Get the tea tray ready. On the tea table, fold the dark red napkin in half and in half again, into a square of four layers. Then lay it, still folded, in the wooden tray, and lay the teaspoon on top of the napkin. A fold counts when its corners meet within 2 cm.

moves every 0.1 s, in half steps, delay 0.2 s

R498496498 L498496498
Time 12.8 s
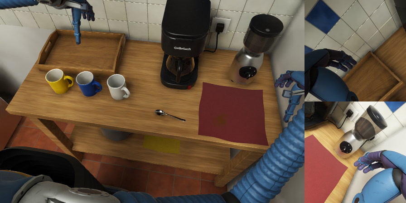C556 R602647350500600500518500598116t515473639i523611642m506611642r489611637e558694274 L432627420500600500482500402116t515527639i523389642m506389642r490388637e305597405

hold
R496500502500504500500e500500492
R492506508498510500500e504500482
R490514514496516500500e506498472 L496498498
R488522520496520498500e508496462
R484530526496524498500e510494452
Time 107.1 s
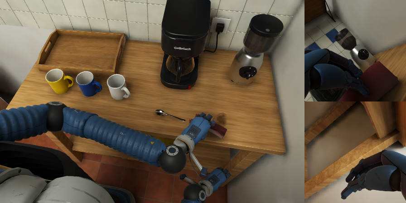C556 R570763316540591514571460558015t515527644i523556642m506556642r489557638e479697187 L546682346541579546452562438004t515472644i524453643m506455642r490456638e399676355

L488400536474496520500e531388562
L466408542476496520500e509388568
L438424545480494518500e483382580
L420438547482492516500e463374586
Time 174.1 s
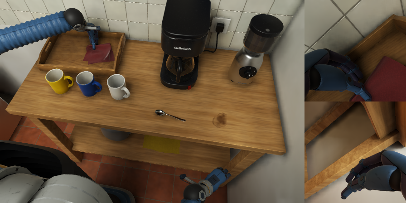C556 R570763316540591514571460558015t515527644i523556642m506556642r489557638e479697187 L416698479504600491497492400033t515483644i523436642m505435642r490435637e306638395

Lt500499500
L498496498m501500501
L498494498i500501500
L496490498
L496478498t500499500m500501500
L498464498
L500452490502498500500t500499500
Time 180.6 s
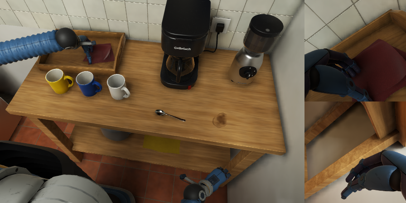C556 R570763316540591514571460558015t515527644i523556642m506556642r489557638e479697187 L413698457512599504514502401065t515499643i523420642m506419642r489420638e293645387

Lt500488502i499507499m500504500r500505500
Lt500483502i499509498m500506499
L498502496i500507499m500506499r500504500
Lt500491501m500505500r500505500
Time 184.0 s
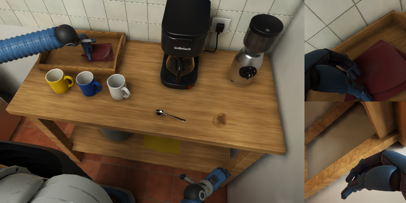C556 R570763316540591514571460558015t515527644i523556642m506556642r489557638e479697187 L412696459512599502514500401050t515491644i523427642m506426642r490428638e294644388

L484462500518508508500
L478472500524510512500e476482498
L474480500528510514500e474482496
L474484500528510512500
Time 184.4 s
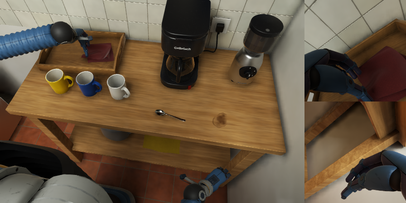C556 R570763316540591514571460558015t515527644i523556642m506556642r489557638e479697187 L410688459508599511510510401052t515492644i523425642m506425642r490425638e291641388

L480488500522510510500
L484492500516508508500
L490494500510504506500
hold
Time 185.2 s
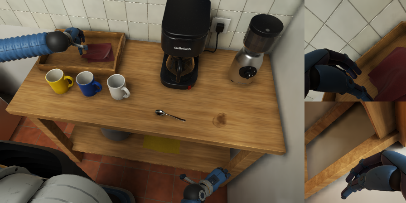C556 R570763316540591514571460558015t515527644i523556642m506556642r489557638e479697187 L404685461500595531499531405052t515492644i523425642m506425642r490425638e285638386

L482490512510530498500t500490500i500510500m500510500r500510500
L478490514510534498500t500495500i500510500m500505500r500505500e450474481
L478490514510534498500t500496500i500504500m500505500r500505500
L480492516510536498500m500501500
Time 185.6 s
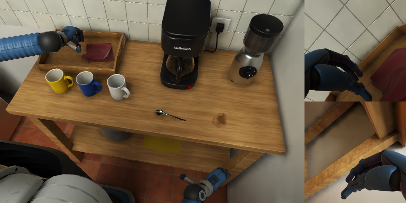C556 R570763316540591514571460558015t515527644i523556642m506556642r489557638e479697187 L402684463506593536483536408033t515482644i523434642m506435642r490434638e278636384

L482490516510536498500t500492500i500502499m500502499
L480490516510536498500t500499500i501500500m500501500
L480492516510536498500t500494500i500503499m500503499
L480494516510536496500t500502500i500501501m500501501e466470486
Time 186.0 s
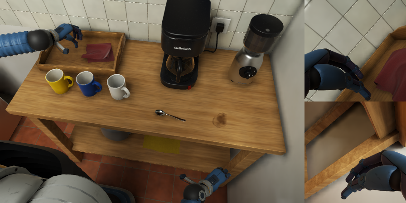C556 R570762316540591514571460558015t515527644i523556642m506556642r489557638e479697187 L399682467516590540461543418024t515477644i523438642m506438642r490438638e268631380

L480496514510536496500
L482496514508536496500
L484498514508536496500
L484498516508536496500
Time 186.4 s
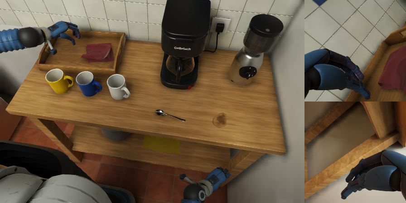C556 R570762316540591514571460558015t515527644i523556642m506556642r489557638e479697187 L395682471528587541442549434024t515478644i523439642m506439643r490438638e261625377

L484502516506536496500
L484504516506536494500
L486506514504536494500
L488510512502536494500
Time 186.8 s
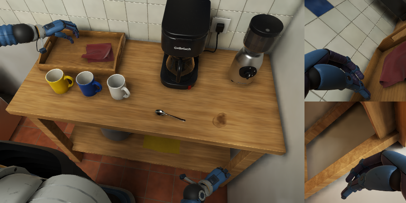C556 R570762316540591514571460558015t515527644i523556642m506556642r489557638e479697187 L393682474540584536429554454024t515478644i523439643m506439643r490438638e259615378

L490510514500536496500
L492516514498536496500
L494516512498536496500
L496522510496536496500
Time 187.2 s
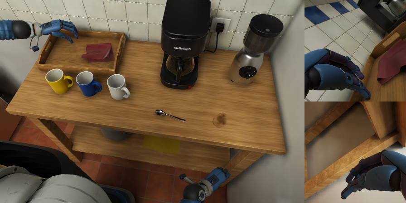C556 R570762316540591514571460558015t515527644i523556642m506556642r489557638e479697187 L391685476552582526422557475024t515478644i523439643m506439643r490438638e263603384

L498522510494536496500
L500522510494534498500
L500520508494530498500
L502514506494522498500
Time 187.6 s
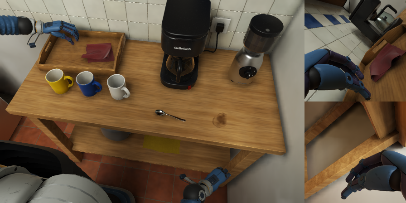C556 R570762316540591514571460558015t515527644i523556642m506556642r489557638e479697187 L390690478559580509420560494024t515478644i523439643m506439643r490438638e274600391

L502508502496514500500
hold
L500498498500502500500
hold
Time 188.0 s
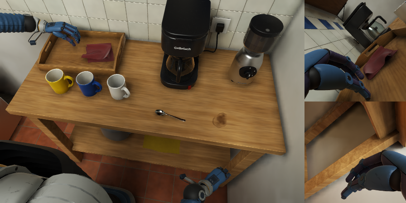C556 R570763316540591514571460558015t515527644i523556642m506556642r489557638e479697187 L390694479560580498420560503024t515478644i523439643m506439643r490438638e284603396

hold
hold
Lt502485500i499496499m500496499r501496500
Lt502482500i499492502m499494501r501493502
Lt502482500i499492502m499493502r501493502
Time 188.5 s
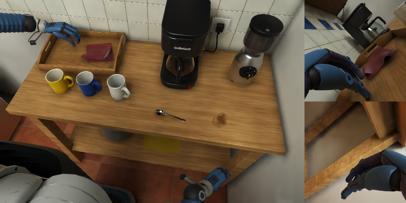C556 R570762316540591514571460558015t515527644i523556642m506556642r489557638e479697187 L390694479560580498420560503024t515478644i523439643m506439643r490438638e285603397

Lt503483498i499492501m500493502r500492502
Lt503485498i499492501m500494501r500492502
Lt502488497i500492501m500494500r500492501
Lt501491498i500492501m500494500r500493501
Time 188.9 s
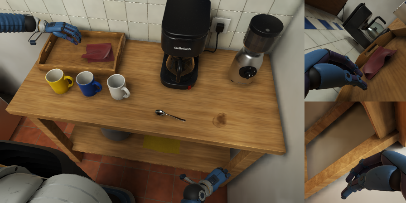C556 R570762316540591514571460558015t515527644i523556642m506556642r489557638e479697187 L390694479560580498420560503011t518456644i522430644m505431644r491429640e285603397

Li500493500m500494500r500494500
Li500493500m500494500r500494500
Li501494500m500494500r500495499
Li501494500m500494500r500495499
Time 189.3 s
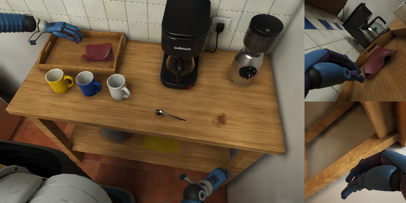C556 R570762316540591514571460558015t515527644i523556642m506556642r489557638e479697187 L390694479560580498420560503006t520442641i521419645m506423644r491419641e285603397

Li501494500m500494500r500495499
Li500495499m500494500r499494499
Li500492500m500494500r499508499
Li500492500m500492501r498508500
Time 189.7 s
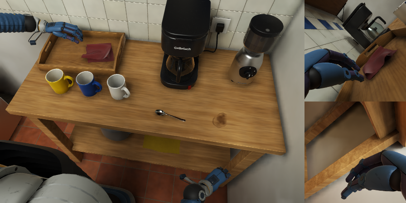C556 R570762316540591514571460558015t515527644i523556642m506556642r489557638e479697187 L390694479560580498420560503013t520442641i522411645m506415644r490413640e285603397

Li500492499m500492500r499508499
Li500492499m500492500r500507499
Li500492499m500492500r500507499
Li501492499m500492500r500506500
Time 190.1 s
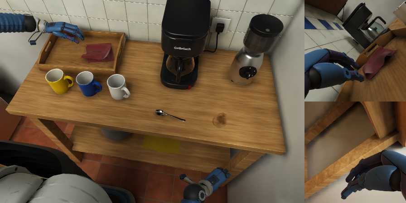C556 R570762316540591514571460558015t515527644i523556642m506556642r489557638e479697187 L390694479560580498420560503023t520442641i522401645m506405645r489419639e285603397

Li501492498m500492499r500506500
Li501492498m500492499r500505500
Li500492498m500492499r500506500
Li500492498m500492499r500506499
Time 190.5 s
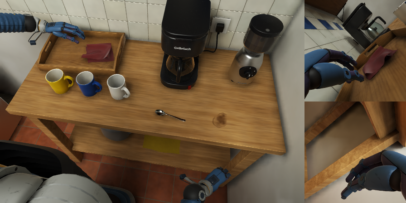C556 R570762316540591514571460558015t515527644i523556642m506556642r489557638e479697187 L390694479560580498420560503034t520442641i523391643m506395645r489427639e285603397

Li500493498m500492499r501506499
Li501494498m500492499r501506499
Li501496498m500492498
L500496496i500496498m500493499
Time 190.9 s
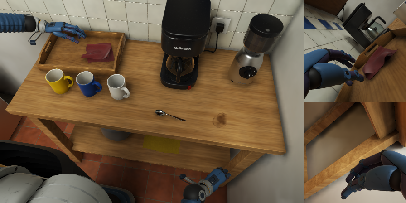C556 R570762316540591514571460558015t515527644i523556642m506556642r489557638e479697187 L390694479560580498420560503044t520442641i523380640m506384643r489435638e285603397

L500496490i500497498m500495499
L500496482502496502500m500496500
L500498470502494504500m500497500
L500500460502492504500
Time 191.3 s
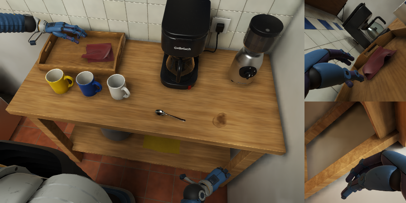C556 R570762316540591514571460558015t515527644i523556642m506556642r489557638e479697187 L390694478560580498420560503052t520442641i524375638m506375642r490439637e284603396

L502500454504492504500
L500500454504492504500
L502500454504492504500
L502502454502492504500
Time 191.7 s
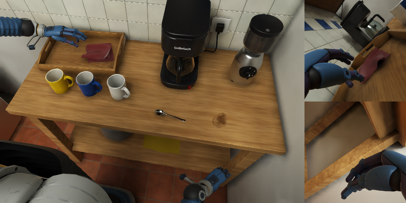C556 R570762316540591514571460558015t515527644i523556642m506556642r489557638e479697187 L390695472558581502419558500054t520442641i524374637m506372642r490439637e277601393

L504504454502492504500
L510508458502492504500
L514512464
L516514470502498502500
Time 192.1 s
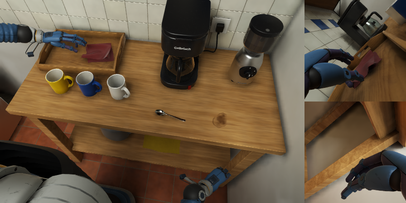C556 R570762316540591514571460558015t515527644i523556642m506556642r489557638e479697187 L390696463555583508417556496054t520442641i524374637m506372642r490439637e269600388

L514510480
L510504488500500500500
L506500494
hold
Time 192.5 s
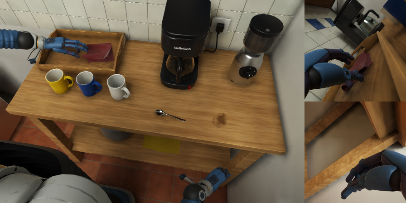C556 R570762316540591514571460558015t515527644i523556642m506556642r489557638e479697187 L393699457553584510416554495054t520442641i524374637m506372642r490439637e267602387

hold
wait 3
L504496496
hold
hold
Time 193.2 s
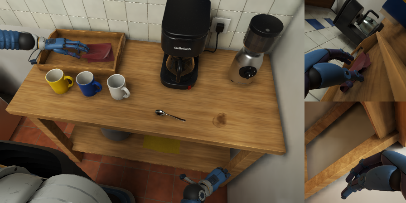C556 R570762316540591514571460558015t515527644i523556642m506556642r489557638e479697187 L394700456554584510416554495054t520442641i524374637m506372642r490439637e267603387

hold
L502498500
L506498500500500498500
L510500502500500496500
L514500502502500496500
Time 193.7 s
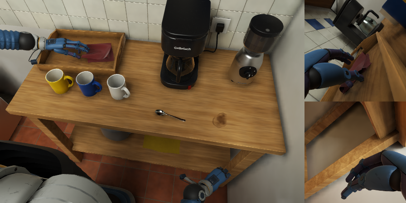C556 R570762316540591514571460558015t515527644i523556642m506556642r489557638e479697187 L394700456554584510416554495054t520442641i524374637m506372642r490439637e268603387

L516500502502500496500
L516498504
L516498502
L516498502
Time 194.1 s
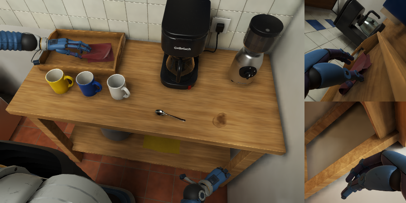C556 R570762316540591514571460558015t515527644i523556642m506556642r489557638e479697187 L397700457556582510418557495054t520442641i524374637m506372642r490439637e269606387

L516498502
L516496502
L518496500t501496498
L516496500t501495498
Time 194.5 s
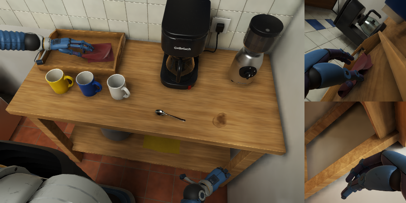C556 R570762316540591514571460558015t515527644i523556642m506556642r489557638e479697187 L400700458556582510418557495053t520441641i524374637m506372642r490439637e271607389

L512496500t500499500e510500506
L506496500t500503501e506498504
Le506500504
hold
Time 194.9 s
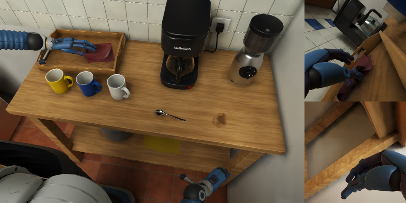C556 R570762316540591514571460558015t515527644i523556642m506556642r489557638e479697187 L403700459556582510418557495049t521437640i524374637m506372642r490439637e273607390

hold
hold
hold
L504496500
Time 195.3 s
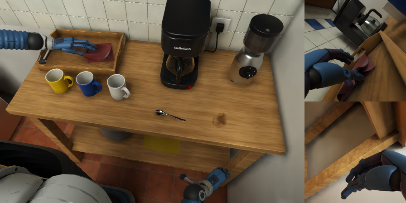C556 R570762316540591514571460558015t515527644i523556642m506556642r489557638e479697187 L403700459556582510418557495053t521441641i524374637m506372642r490439637e274607390

L508496500500500498500
L512496502
L514498502
L516496504
L516496504
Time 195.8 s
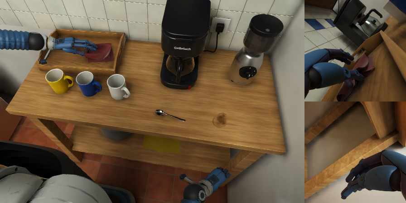C556 R570762316540591514571460558015t515527644i523556642m506556642r489557638e479697187 L405700459557582510418558495053t521441641i524374637m506372642r490439637e275608391

L512496502
L508496500
hold
hold
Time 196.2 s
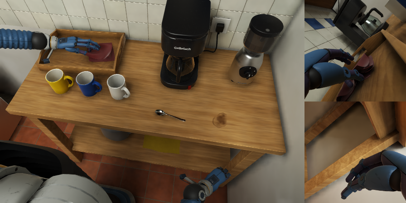C556 R570763316540591514571460558015t515527644i523556642m506556642r489557638e479697187 L408700460557582510418558495053t521441641i524374637m506372642r490439637e277608392

hold
L500496500496500500500
L502496500490500500500
L502496502484500500500
L504496504480500500500
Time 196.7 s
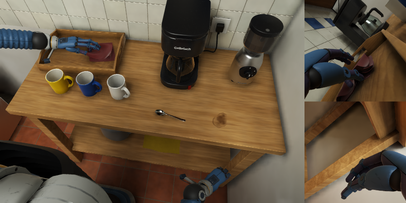C556 R570762316540591514571460558015t515527644i523556642m506556642r489557638e479697187 L408700460557582509418558494053t521441641i524374637m506372642r490439637e278608392

L504494506478500500500
L504494504480500500500
L502496502484500500500
L502498500490500500500
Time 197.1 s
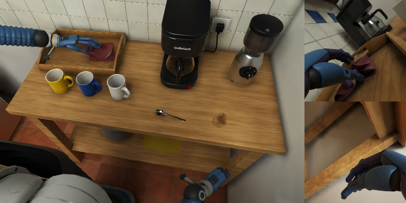C556 R570763316540591514571460558015t515527644i523556642m506556642r489557638e479697187 L409700461557582498419557487053t521441641i524374637m506372642r490439637e282605395

hold
L500496498
hold
hold
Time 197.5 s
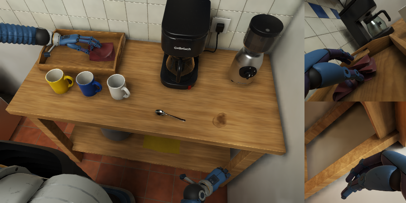C556 R570763316540591514571460558015t515527644i523556642m506556642r489557638e479697187 L409700461557581491419555482053t521441641i524374637m506372642r490439637e285604396

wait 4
L500498498
L500500498
L500502498
hold
L500500498
hold
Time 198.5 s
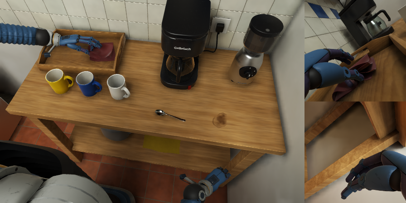C556 R570762316540591514571460558015t515527644i523556642m506556642r489557638e479697187 L409700461557581492419555482053t521441641i524374637m506372642r490439637e284604396

L500500498
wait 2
Lt505501500
hold
Lt505501500
Lt505500500
Lt506500500
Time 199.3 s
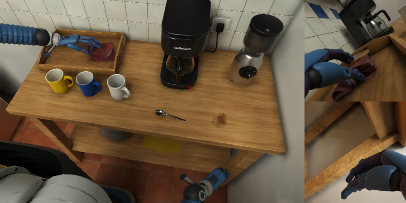C556 R570763316540591514571460558015t515527644i523556642m506556642r489557638e479697187 L409701461558581492419556482054t525442641i524374637m506372642r490439637e284604396

Lt505500500
Lt505501500
hold
Lt502500500
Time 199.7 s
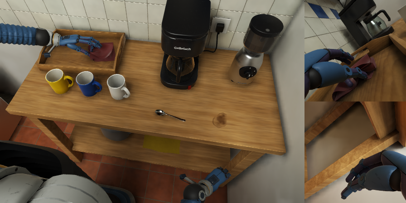C556 R570763316540591514571460558015t515527644i523556642m506556642r489557638e479697187 L409701461558581492419556482054t532442641i524374637m506372642r490439637e284604396

hold
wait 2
L500502498502498502500
L502504496506494502500
L502502494508490502500
